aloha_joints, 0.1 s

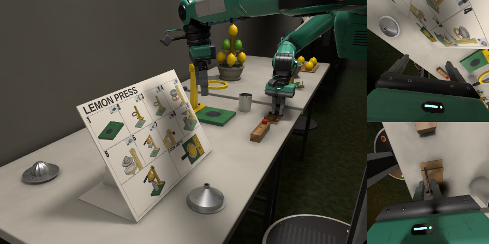R joints 45 29 -94 124 -137 92 10, 304 -57 40, 0 -1 -100, 100 -7 0, 20. L joints 96 74 -105 115 -87 83 -111, 473 399 249, -9 -6 -99, 49 -87 1, 100. Torso joints 800. Base. Camera 158 1221 500, 38 -84 -39, -91 -41 0
[1.679, 1.300, -1.838, 2.004, -1.514, 1.440, -1.937, 0.91, 0.788, 0.506, -1.634, 2.161, -2.386, 1.600, 0.167, 0.18, 0.800, 0.000, 0.000, 0.000]

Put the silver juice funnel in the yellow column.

[1.610, 1.391, -1.865, 1.992, -1.598, 1.365, -1.978, 1.00, 0.821, 0.533, -1.603, 2.184, -2.335, 1.614, 0.146, 0.18, 0.800, 0.000, 0.000, 0.000]
